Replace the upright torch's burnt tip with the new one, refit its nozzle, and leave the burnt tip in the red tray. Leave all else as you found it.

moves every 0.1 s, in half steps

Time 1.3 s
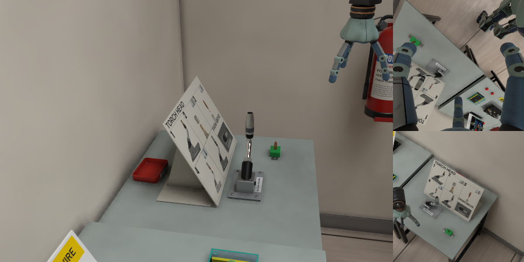C527 R602594511500600500502500400142t500418647i571541647m429541647e653509443

hold
B501499500
B505495500
B510490500
B515484500
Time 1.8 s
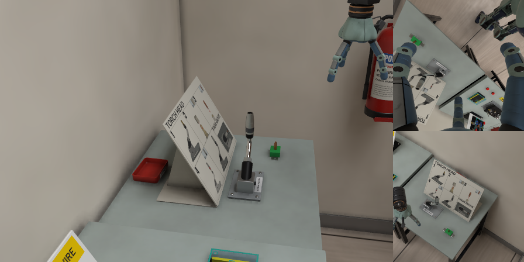C527 R601594512500600500502500400142t500418647i571541647m429541647e651509445

B519480499
B524476499
B527472500
B530469500
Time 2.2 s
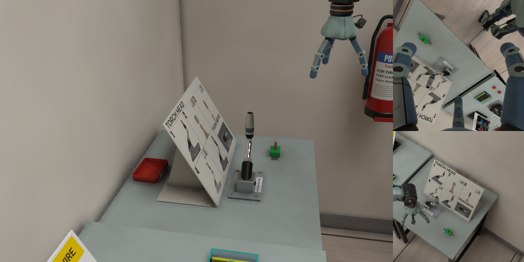C527 R590594522500600500502500400142t500418647i571541647m429541647e640509455

B533466499
B534464499
B535463499
B535464499
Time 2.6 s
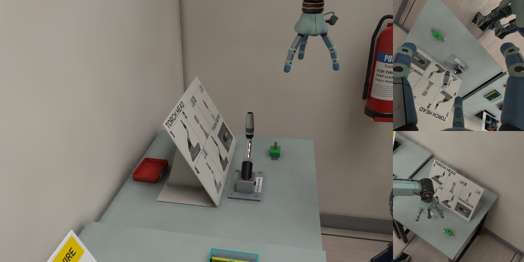C527 R575594538500600500502500400142t500418647i571541647m429541647e625509470

B535464499
B534465500
B533466500
B530469499
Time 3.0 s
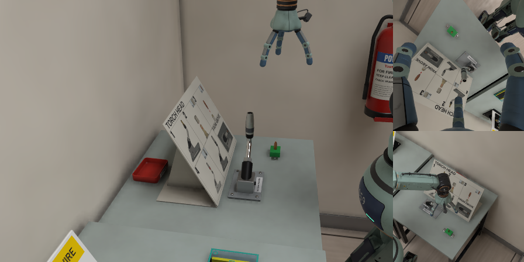C527 R560594553500600500502500400142t500418647i571541647m429541647e610509486

B527472499
B523476500
B519480500
B515484500
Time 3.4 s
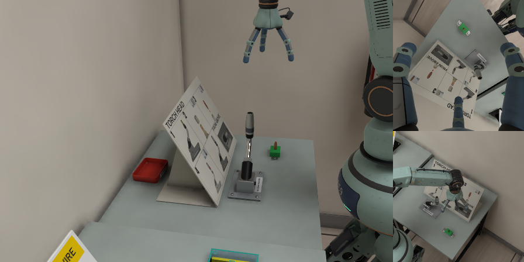C527 R549594564500600500502500400142t500418647i571541647m429541647e599509496

B511489499
B506495500
hold
hold
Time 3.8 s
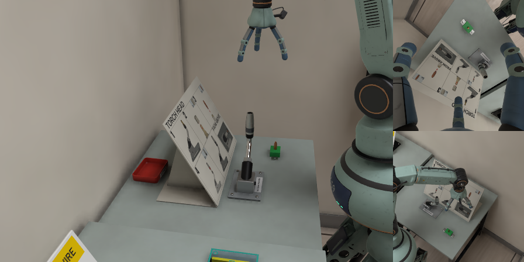C527 R546594567500600500502500400142t500418647i571541647m429541647e596509499

hold
hold
hold
hold
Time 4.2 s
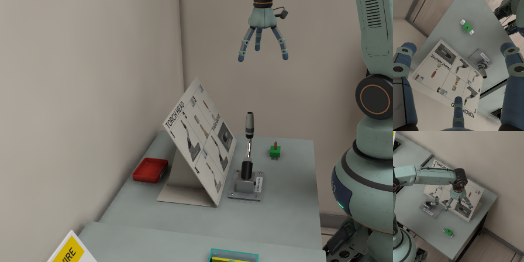C527 R546594567500600500502500400142t500418647i571541647m429541647e596509499

hold
R498496496500522500500t500505500i495497500m505497500
R496494490500548500500t500512500i490494500m510494500
R491494476500576500500i490494500m510494500
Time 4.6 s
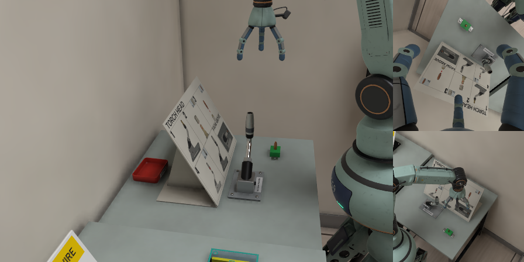C527 R546593565500600500477500403131t500426647i563536647m437536647e597509498

R488496461500598500500t500510499i491495499m509495499
R482500447500606500500t500506500i491495500m509495500
R481508437500606500500t500505500i490495500m510495500
R477514429500606500500t500505500i490494500m510494500
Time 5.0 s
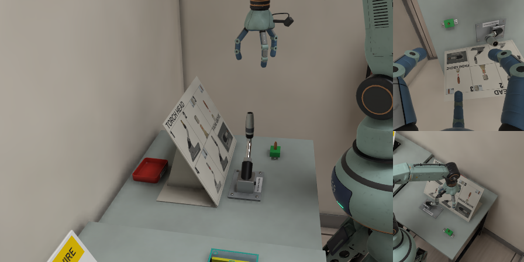C527 R542594553500600501415501448108t500435647i552530647m448530647e600508493

R478520425498608502500t500507500i490494500m510494500
R479526429498608502500t500508500i490494500m510494500
R481536433498608500500t500508500i490494500m510494500
R481546437498606500500t500508500i490494500m510494500
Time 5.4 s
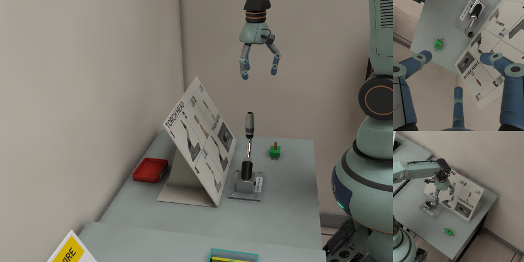C527 R537601538501600501404501527084t500444647i541523647m459523647e602507490

R481556443498606502500t500508500i490494500m510494500
R486564453500606502500t500509500i495497500m505497500
R492572464500608500500t500511500i495498500m505497500
R497576476498608502500t500512500i496498500m504498500
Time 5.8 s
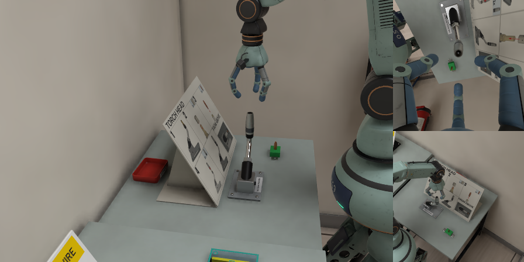C527 R534616528501600500453500588065t500456647i533519647m467519647e600508491

R499580486498606502500t500504500i498499500m502499500
R500578496500606502500t500509498i485491496m515492496
R500572500500608500500t500505500i499499500m501500500
R498558502500608500500t500511498i488493496m512493496
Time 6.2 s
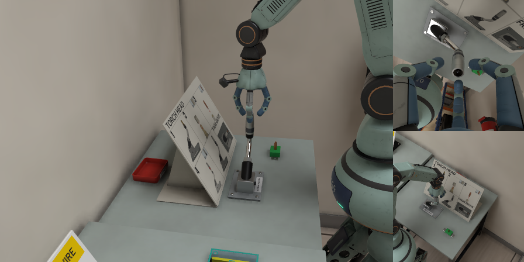C527 R534632527501600500531500595047t500465646i526515646m474515646e591510495

R498546500500604502500t500500501i506503502m494503502
R500530500502586502500i505503501m495503501
R502518500502562500500
R500508500500532500500t500499500
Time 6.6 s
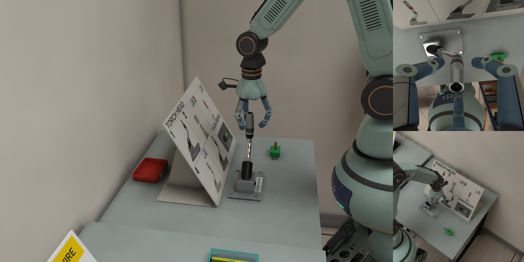C527 R534638527500600500577500563054t500465647i530517646m470517647e586512498

hold
hold
hold
R498500498
R496500496t500504500i496498500m504497500
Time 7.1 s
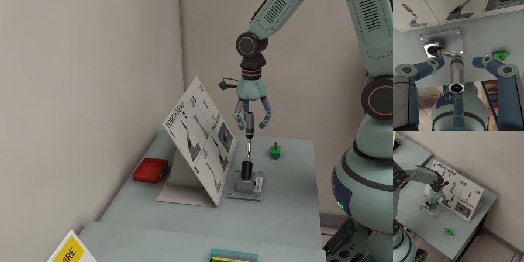C527 R534638527500600500578500562054t500465646i530517647m470518647e586512498

hold
Rt500504500i496498500
Rt500504500i496498500m504498500
Rt500504500i496498500m504498500
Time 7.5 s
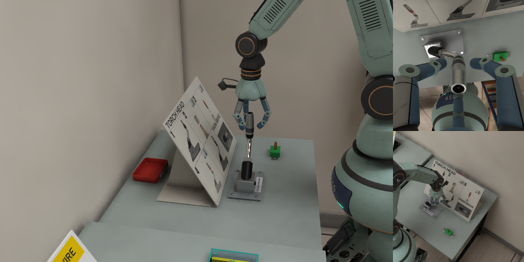C527 R533638527500600500578500562045t500470646i526515647m474515647e586512498

Rt500504500i496498500m504498500
Rt500504500i496498500m504498500
Rt500504500i496498500m504498500
Rt500504500i496497500m504498500
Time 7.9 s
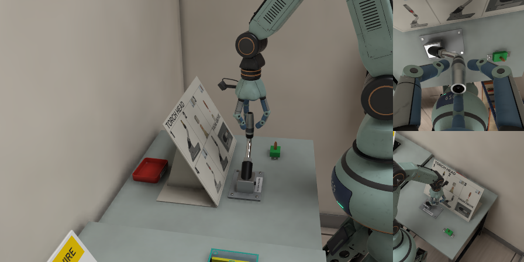C527 R533638527500600500578500562035t500475646i522513647m478513647e586512498

Rt500504500i496497500m504498500
Rt500504500i496497500m504498500
Rt500504500i496498500m504497500
Rt500504500i496498500m504497500
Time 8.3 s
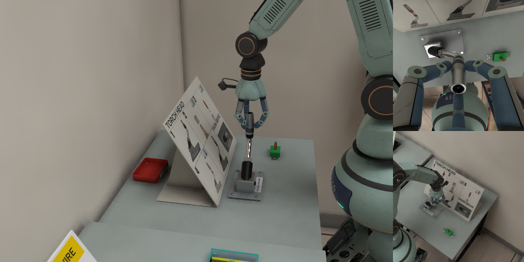C527 R533638527500600500578500562025t500480646i517510647m482510647e586512498

Rt500504500i495498500m502499500
R500500500500496500500t500503499i495498498m505498498
R500500500500472500500t500509496i487493493m513493493
R500500500500444500500t500515492i480488487m521488487
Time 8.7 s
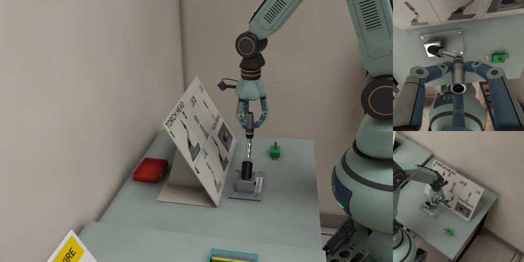C527 R533638527500600500573500569022t500481647i515510647m483509647e586512498

R500500500500432500500t500512494i485489490m517491490
R500500500500432500500t500513493i485487489m520492489
R500500500500430500500t500515492i484484488m524494487
R500500500500436500500t500516491i483482487m526494486
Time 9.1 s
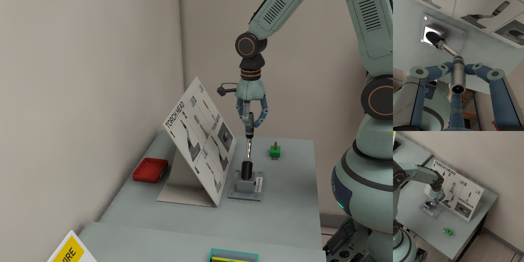C527 R533638527500600500529500596020t500482646i511513645m482504646e585512498

R500500500500460500500i485479488m527497487
Ri487477488m528498487
Ri488476488m528499487
Rm529500486
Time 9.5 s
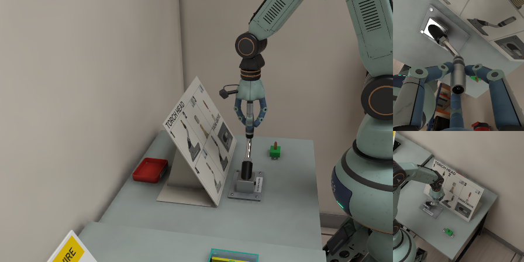C527 R533638527500600500512500599020t500482645i511513645m482503646e585512498

R500498500500490500500t499515492i490476488m528501487
R500498500500452500500t499514494i491477490m526503489
R500498500500414500500t499513494i492477490m525503490
R498498500500394500500t499512494i490480490m522501490
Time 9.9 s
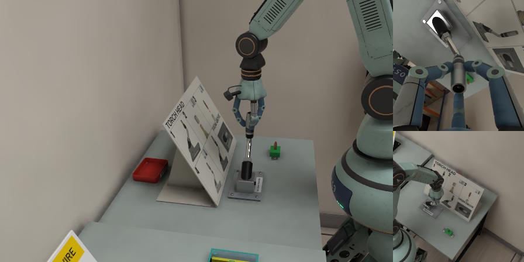C527 R534638527500600500479500598020t500482646i518506646m488511645e586512498

R496500498500390500500t499512494i486486490m515496492
R494500498500390500500t499511495i483492491m510492494
R494498498500392500500i483493491m509491494
R496498496500390500500i483493491
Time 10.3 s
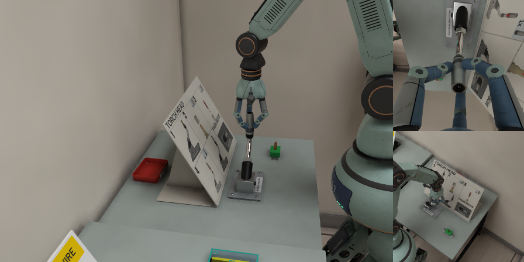C527 R534638527500600500414500551020t500482646i519505646m488512645e586512498

R498500496500390500500
R498500498500390500500i484492492m512493494
R498498498498390500500
R500498498500390500500t500511495m511492494
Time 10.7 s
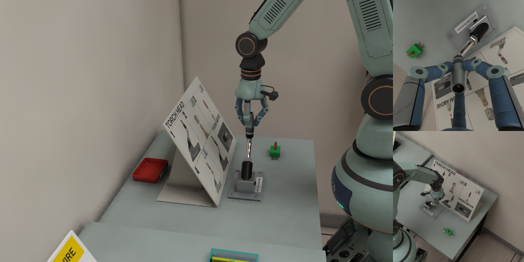C527 R533638527500600500404500471020t500482646i518506646m487511646e586512498

R500500498500392500500i484492492
R500500498500392500500
R500500500500392500500
R500500500500392500500
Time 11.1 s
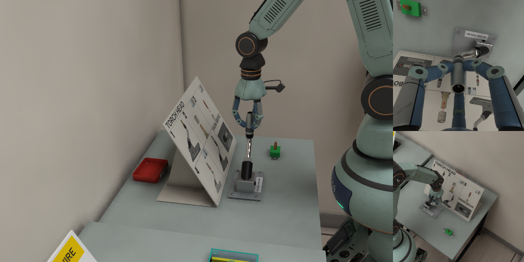C527 R533638527500600500455500410020t500482646i517507646m486510646e586512497

R500498500500392500500
R500498500500392500500
R500500500500392500500i484492492m511492494
R500500500500392500500
